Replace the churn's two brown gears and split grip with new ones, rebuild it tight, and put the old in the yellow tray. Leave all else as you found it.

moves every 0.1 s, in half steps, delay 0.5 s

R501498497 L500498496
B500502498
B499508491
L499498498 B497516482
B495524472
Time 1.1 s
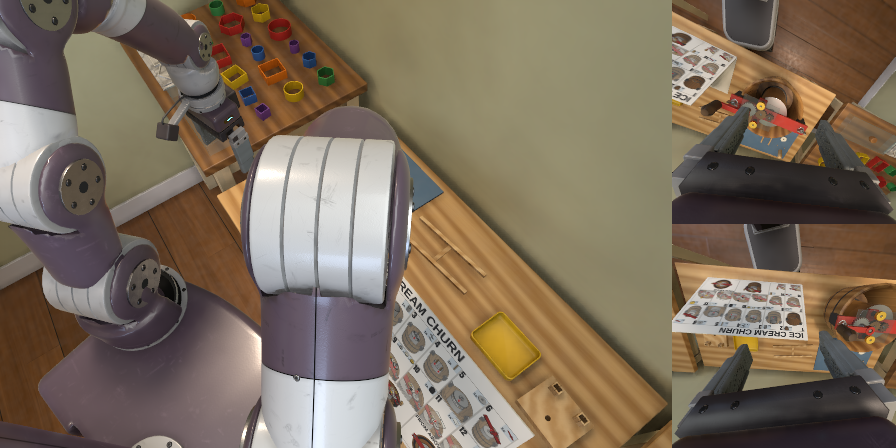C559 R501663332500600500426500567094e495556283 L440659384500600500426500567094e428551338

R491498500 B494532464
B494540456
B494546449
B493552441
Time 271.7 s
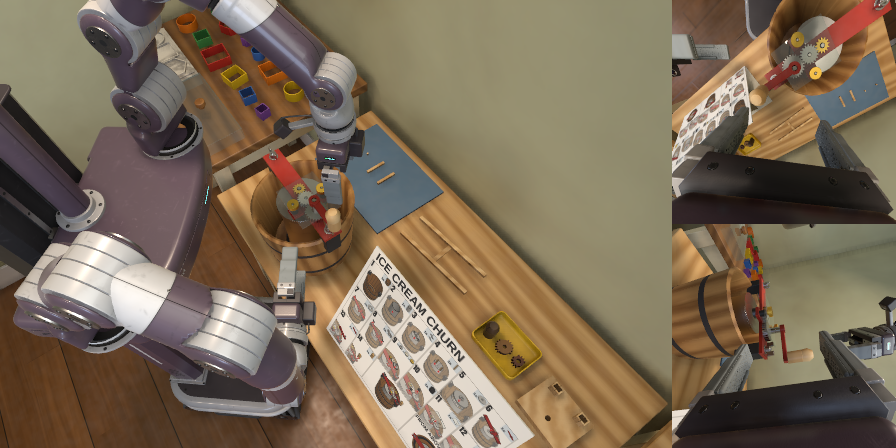C559 R465699348504500600500400500094e459631291 L490675378500600499522501598094e437576397

hold
hold
hold
hold
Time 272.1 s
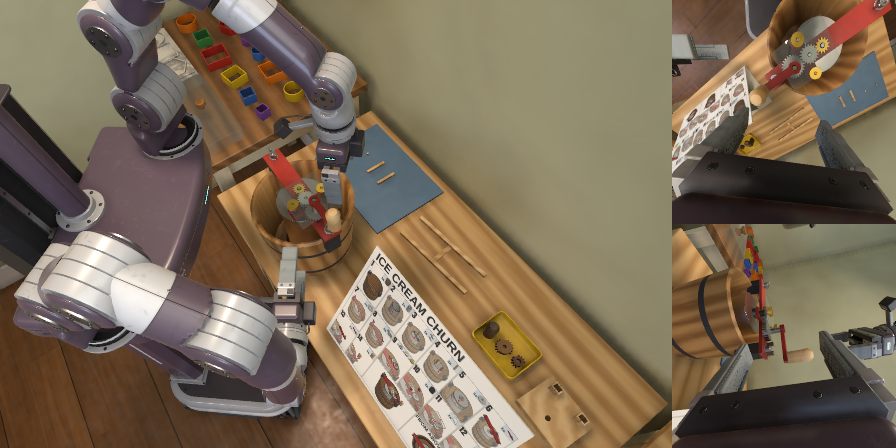C559 R465699348504500600500400500094e459631291 L490675378500600499522501598094e437576397

done
